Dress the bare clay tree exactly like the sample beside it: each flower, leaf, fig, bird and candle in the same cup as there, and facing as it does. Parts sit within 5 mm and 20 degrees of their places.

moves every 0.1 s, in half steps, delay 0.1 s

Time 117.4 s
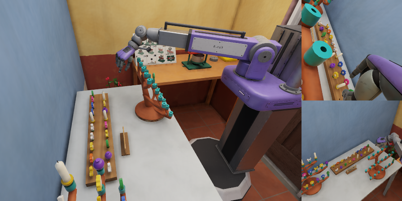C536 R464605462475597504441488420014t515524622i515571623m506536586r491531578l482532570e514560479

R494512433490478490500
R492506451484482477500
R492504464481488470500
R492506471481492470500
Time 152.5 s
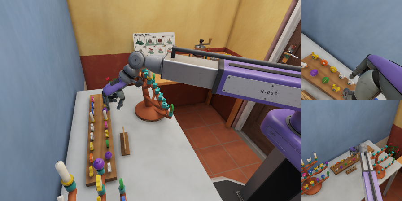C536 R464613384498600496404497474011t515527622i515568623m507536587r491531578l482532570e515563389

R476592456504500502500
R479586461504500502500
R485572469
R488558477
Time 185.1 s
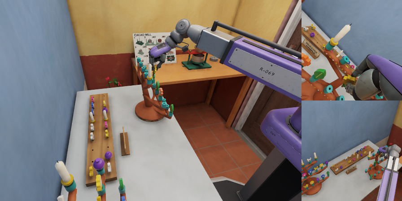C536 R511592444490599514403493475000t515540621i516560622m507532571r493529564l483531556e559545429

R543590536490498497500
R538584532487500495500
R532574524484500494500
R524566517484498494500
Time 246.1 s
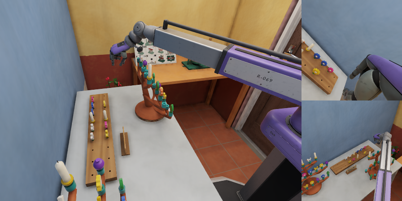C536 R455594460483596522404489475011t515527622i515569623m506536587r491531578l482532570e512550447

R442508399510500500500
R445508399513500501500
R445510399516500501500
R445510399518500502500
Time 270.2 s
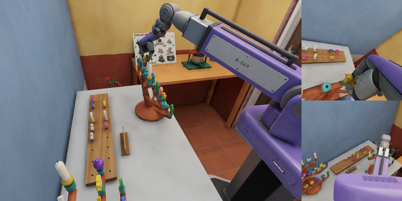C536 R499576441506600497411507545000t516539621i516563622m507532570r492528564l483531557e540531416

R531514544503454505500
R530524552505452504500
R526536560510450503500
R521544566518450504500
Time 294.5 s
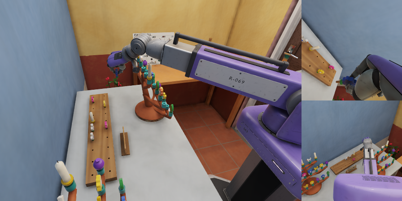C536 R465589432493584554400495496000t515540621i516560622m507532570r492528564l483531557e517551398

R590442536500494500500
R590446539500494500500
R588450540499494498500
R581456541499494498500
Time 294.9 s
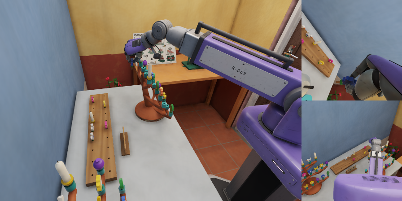C536 R483577440490584554401494491000t515540621i516560622m507532570r492528564l483531557e535541404

R575470542500494500500
R568488547500494500500
R560506553500492500500
R550522555500492500500
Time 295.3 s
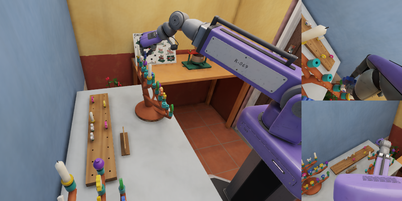C536 R498572448487584553401494486000t515540621i516560622m507532570r492528564l483531557e549537412

R546540561500494500500
R544556562502494499500
R543570560502494499500
R539582558500496500500
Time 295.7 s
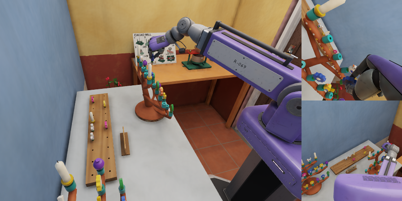C536 R508582461484584552402494480000t515540621i516560622m507532570r492528564l483531557e558543423

R535590556500496500500
R531594554500494500500
R525592549
R518590546500498500500
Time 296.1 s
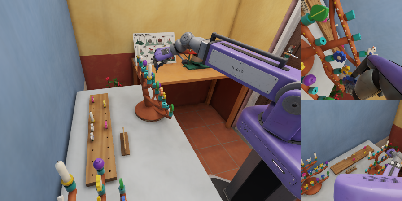C536 R515601472481584552403493476000t515540621i516560622m507532570r492528564l483531557e564557434

R510580537
R501566526
R495550513
R493534505
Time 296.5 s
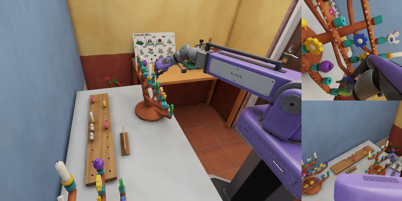C536 R516618480481584551403493476000t515540621i516560622m507532570r492528564l483531557e565573442

R496520501
hold
hold
hold
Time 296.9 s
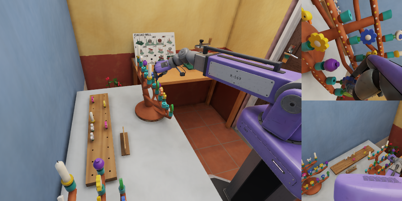C536 R516621480481584552403493476000t515540621i516560622m507532570r492528564l483531557e564576443

R499498498500498500500
hold
R501502494
R500506490
R500508490
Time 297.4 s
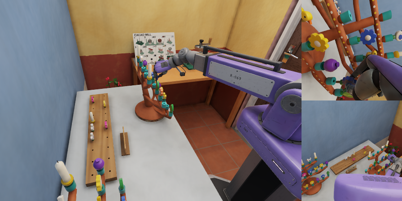C536 R516621480481584551403493475000t515540621i516560622m507532570r492528564l483531557e564576442

R499510496
R500512497
R500512497
R500510497
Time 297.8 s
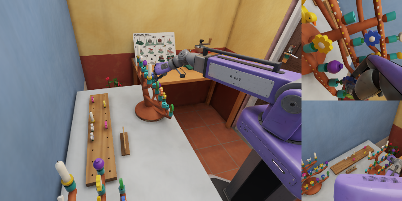C536 R515623478481584551403493475000t515540621i516560622m507532570r492528564l483531557e564578441

R499510498
R499512498
R499510498
hold
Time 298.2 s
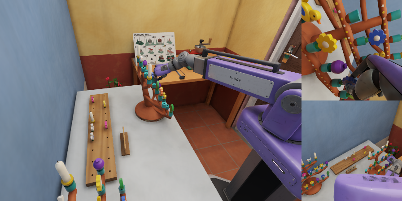C536 R515626478481584551403493475000t515540621i516560622m507532570r492528564l483531557e564580441

hold
hold
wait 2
R500500497
hold
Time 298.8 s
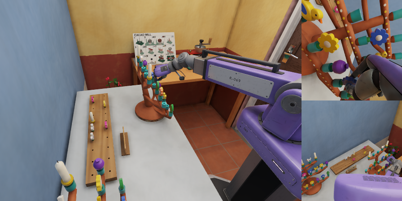C536 R515626478481584551403493475000t515540621i516560622m507532570r492528564l483531557e564580441

R499500498t502512495i502486496l501500500
hold
hold
hold
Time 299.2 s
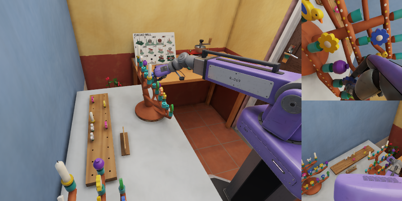C536 R515627478481584551403493475000t515540621i516560622m507532570r492528564l483531556e564580441

R502500499t501508497i501492498
Rt500501500i500499500r500500499
R502500499t500499500i500501500r500500501
Rr499500500
Rt500500499i500501500r500500499
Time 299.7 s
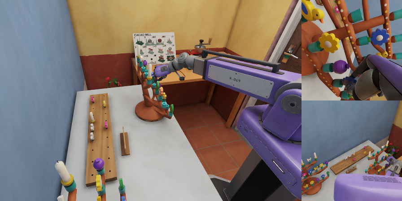C536 R515627478481584551403493475000t514538622i516561622m507532570r492528564l483531556e564581441

Rt501499499i500501500r500500499
R499490498t500496500i499504501
R499480498t501491501i499508501m500500503r499501505l499501504
R499470498t500490501m500502511r499501506l499500505
R502466499i500503500m500501508r500500506l500501509
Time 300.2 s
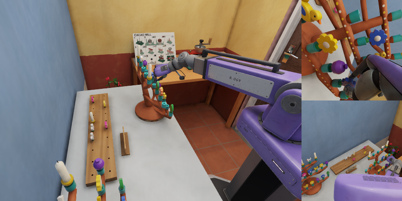C536 R515625478481584551403493475000t515534621i515565623m507532571r492528566l483531557e564579441

R513458501m500500508r500502507l500500505
R526450501m500501506r500502506l500501507
R533438501r499502505l500501506
R529428499500502500500l500501505
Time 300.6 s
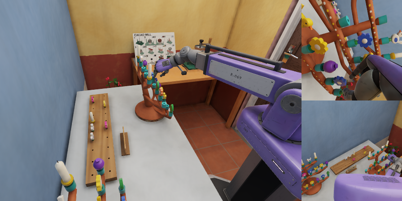C536 R518617478481584551403493475009t515527622i515568623m507533582r492530575l482531566e566572441

R504418492503504500500m499501502
R478410486503506500500m499501502
R456408480504506499500m500501502
R442408478504506499500m500502502
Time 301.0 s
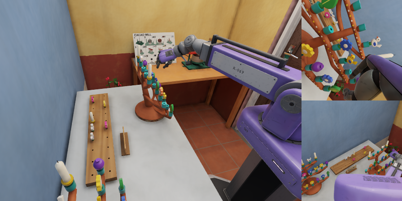C536 R519600477482583553403493477010t515527622i515568623m506535585r491531578l482532570e568559439

R434412473506506501500
R430412471506508501500
R432422467506508501500
R433432462506508501500
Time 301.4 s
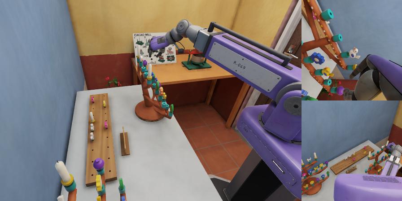C536 R507582472485581556402494482011t515527622i515568623m506537587r491531578l482532570e556544433

R431450459507508503500
R428468458506508501500
R426486459506508501500
R425500460506506501500
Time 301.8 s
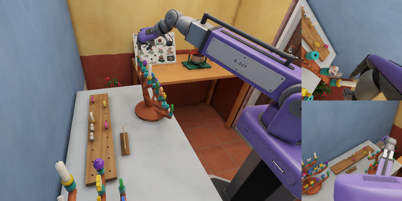C536 R490570464489579560401495489011t515527622i515568623m506537587r491531578l482532570e539536422

R422514457506506501500
R421524456506506501500
R421534456503506500500
R419542455503506500500
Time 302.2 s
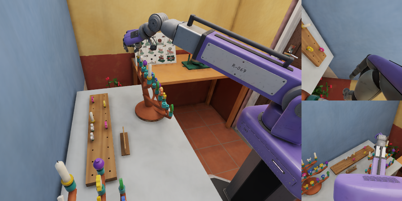C536 R474574456492577564400495494011t515527622i515568623m506537587r491531578l482532570e524540414

R416546452506506501500
R413552451506506501500
R412556457506506501500
R414560466504506499500
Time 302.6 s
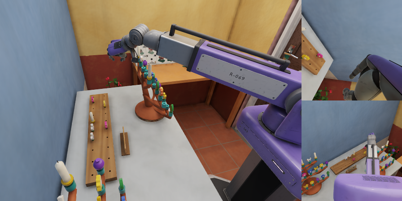C536 R459583447495575566400496498011t515527622i515568623m506537587r491531578l482532570e511547407

R419568477504506499500
R425578488504506499500
R432586497503506500500
R437590505503506500500
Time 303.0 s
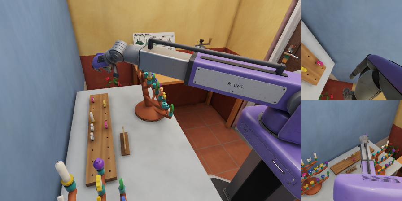C536 R441597443499573569400497503011t515527622i515568623m506537587r491531578l482532570e493559401

R440590516503504500500
R444588521503504500500
R448588527503504500500
R453590531
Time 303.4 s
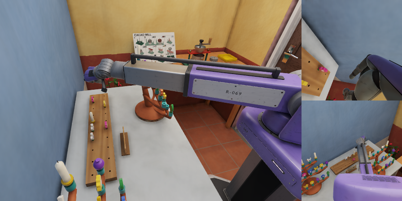C536 R427618446503571570400497507011t515527622i515568623m506537587r491531578l482532570e476580403

R457588536
R463578534
R472566530
R480552524
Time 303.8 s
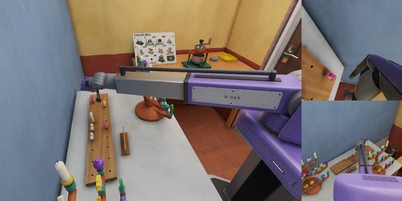C536 R418636452503571570400497508011t515527622i515568623m506537587r491531578l482532570e467595410

R489536515
R494524509
R499510506
R501502502
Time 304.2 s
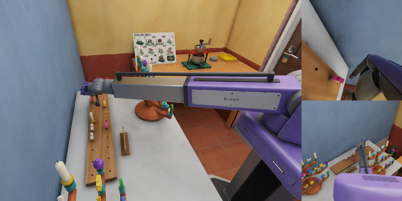C536 R415643455503571570400497508011t515527622i515568623m506537587r491531578l482532570e465600412

hold
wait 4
R503496500
R504496502
hold
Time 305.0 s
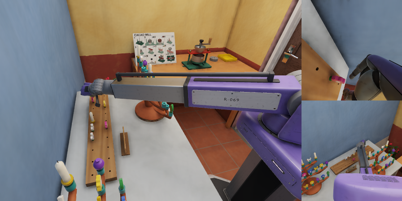C536 R415643456503571570400497507011t515527622i515568623m506537587r491531578l482532570e465601412

hold
hold
R502512499t500504500
R502526499t501505500i500499500
R499532498t500505500
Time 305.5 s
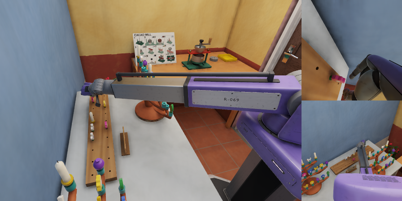C536 R416645456503571570400497507009t515529622i515568623m506537587r491531578l482532570e465603412

R497530500t500505500i500498500
R499524498t500504500
R499516498t500504500i500498500
R500506497t500504500i500498500
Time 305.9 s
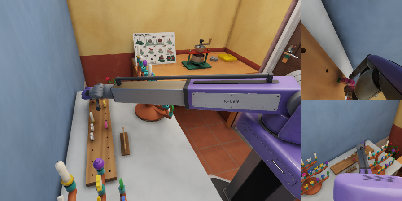C536 R415651456503571571400497507003t515534622i515566623m506537587r491531578l482532570e464607412

Rt500504500i500497500
R503498500t500504500i501496500
Rt500504500i501495499
Rt500504500i501495499
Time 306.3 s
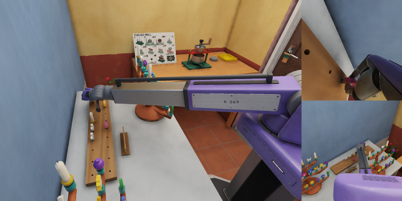C536 R415652456503571570400497507000t515538622i516563622m506537587r491531578l482532570e464608412

Rt500502499i500498500
Rt501508496i501494499m500499497r500499497l500500499
Rt501514494i501488497m500498496r500499496l501499496
Rt501514493i502485496m500498496l502499496
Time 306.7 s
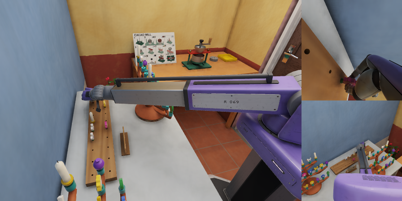C536 R415652456503571570400497507000t516540622i516561622m506537586r491531577l482532569e464608412

Rt501515494i502485496m500498496r500499496l502500496
Rm501498496r500499496l502500496
Rm501498496r500499496l501499496
Ri502487496m500498496r500499496l500499496
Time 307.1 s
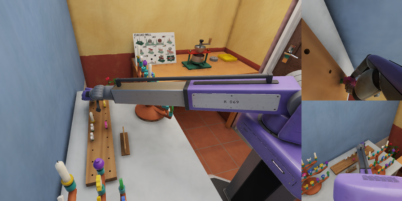C536 R415652456503571570400497507000t516539622i516559622m506535583r491530574l484531564e464608412

R500492500m500499496r500499496l500499497
R500482500m500499496r500499496l500500497
R500474500m500499496r500499496
R500468500m500499496r500500496
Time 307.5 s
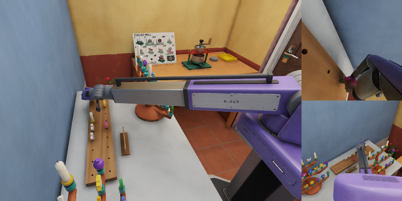C536 R415651456503571570400497507000t516540622i516560622m506534580r491529569l484530559e464607412

R504458495m500499496r500500496l500501499
R510446483m501499496
R521432470m501499496r500500497
R532422465m500499496r500500497
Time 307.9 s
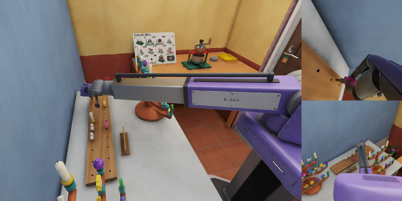C536 R415643454503571570400497507000t515541622i516560622m507533575r492528566l483531557e465600411

R539410469m500499496
R545402480
R551394488
R555392490
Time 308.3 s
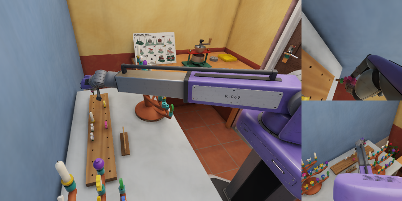C536 R422626448503571570400496507000t515541622i516560622m507532571r492528565l483531556e472585405

R555394490
R555394490
R553404499
R553422512
